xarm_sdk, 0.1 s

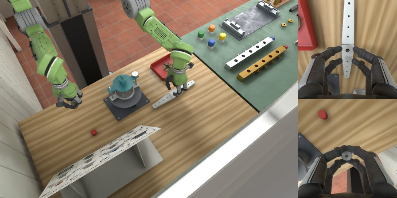R 441 -226 98, 1 0 -100, -55 -84 0, 0, tips 19 -7 145, 18 5 145, -18 5 145, -18 -7 145. L 623 216 52, 0 0 -100, 100 0 0, 26, tips 18 21 147, 18 -21 147, -18 -21 147, -18 20 147. Base. Camera 1019 -218 901, -43 30 -85, 58 82 0
right.set_servo_cartesian([440.9, -226.2, 97.8, -179.7, -0.5, -33.3])
right.set_gripper_position(0)
right.move_thumb(19.1, -7.0, 144.8)
right.move_index(18.4, 4.6, 144.7)
right.move_middle(-18.4, 4.7, 144.5)
right.move_ring(-18.4, -7.3, 145.2)
left.set_servo_cartesian([623.3, 216.2, 52.1, 179.9, 0.1, 90.3])
left.set_gripper_position(172)
left.move_thumb(18.2, 20.7, 147.0)
left.move_index(18.4, -20.9, 146.9)
left.move_middle(-18.4, -20.5, 146.6)
left.move_ring(-18.4, 20.3, 146.8)
base.move(0.0, 0.0, 0.0)

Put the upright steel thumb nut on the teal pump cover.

right.set_servo_cartesian([454.7, -196.9, 138.2, -180.0, 0.1, -21.4])
right.move_thumb(18.7, 2.5, 140.0)
right.move_index(18.4, -10.5, 136.3)
right.move_middle(-18.4, -10.3, 136.4)
right.move_ring(-18.4, 8.9, 136.5)
left.set_servo_cartesian([623.5, 216.3, 52.0, 179.9, 0.1, 90.3])
left.move_thumb(18.5, 20.2, 147.1)
left.move_index(18.4, -21.2, 146.7)
left.move_ring(-18.4, 20.2, 146.9)
base.move(-0.1, 0.0, 0.0)
